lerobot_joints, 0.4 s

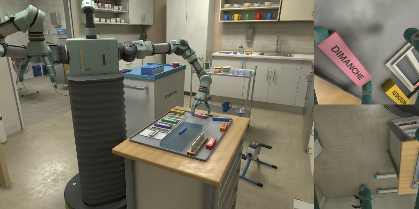R joints 104 53 -71 121 -123 143 107, 374 -253 392, 0 0 -100, 0 100 0, 142, tips 0 -82 147, 71 41 147, -71 41 147. L joints 42 99 -99 78 -46 52 -131, 199 637 38, 18 -31 -93, 47 -81 36, 118, tips 0 66 147, 59 -33 147, -59 -33 147. Torso joints 369. Base. Camera 1453 -160 584, -88 35 -31, 37 93 0
{"right_j1.pos": 103.8, "right_j2.pos": 53.2, "right_j3.pos": -71.1, "right_j4.pos": 121.0, "right_j5.pos": -122.6, "right_j6.pos": 143.1, "right_j7.pos": 107.2, "right_grip.pos": 100, "right_thumb_x.pos": 0.0, "right_thumb_y.pos": -81.8, "right_thumb_z.pos": 146.7, "right_index_x.pos": 70.7, "right_index_y.pos": 40.8, "right_index_z.pos": 146.7, "right_middle_x.pos": -70.7, "right_middle_y.pos": 40.8, "right_middle_z.pos": 146.7, "left_j1.pos": 42.0, "left_j2.pos": 98.7, "left_j3.pos": -98.6, "left_j4.pos": 78.0, "left_j5.pos": -45.9, "left_j6.pos": 51.5, "left_j7.pos": -131.4, "left_grip.pos": 83, "left_thumb_x.pos": 0.0, "left_thumb_y.pos": 66.4, "left_thumb_z.pos": 147.1, "left_index_x.pos": 59.4, "left_index_y.pos": -33.2, "left_index_z.pos": 146.8, "left_middle_x.pos": -58.5, "left_middle_y.pos": -32.8, "left_middle_z.pos": 146.7, "t1.pos": 369.4, "forward.pos": 0.0, "left.pos": 0.0, "turn_left.pos": 0.0}

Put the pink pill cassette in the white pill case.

{"right_j1.pos": 103.8, "right_j2.pos": 53.3, "right_j3.pos": -71.1, "right_j4.pos": 121.0, "right_j5.pos": -122.6, "right_j6.pos": 143.1, "right_j7.pos": 107.2, "right_grip.pos": 100, "right_thumb_x.pos": 0.0, "right_thumb_y.pos": -81.8, "right_thumb_z.pos": 146.7, "right_index_x.pos": 70.7, "right_index_y.pos": 40.8, "right_index_z.pos": 146.8, "right_middle_x.pos": -70.7, "right_middle_y.pos": 40.8, "right_middle_z.pos": 146.8, "left_j1.pos": 41.4, "left_j2.pos": 101.7, "left_j3.pos": -94.3, "left_j4.pos": 81.5, "left_j5.pos": -50.7, "left_j6.pos": 53.4, "left_j7.pos": -127.3, "left_grip.pos": 67, "left_thumb_x.pos": 0.0, "left_thumb_y.pos": 57.6, "left_thumb_z.pos": 148.4, "left_index_x.pos": 46.8, "left_index_y.pos": -26.9, "left_index_z.pos": 148.8, "left_middle_x.pos": -45.8, "left_middle_y.pos": -26.2, "left_middle_z.pos": 148.7, "t1.pos": 369.4, "forward.pos": 0.0, "left.pos": 0.0, "turn_left.pos": 0.0}
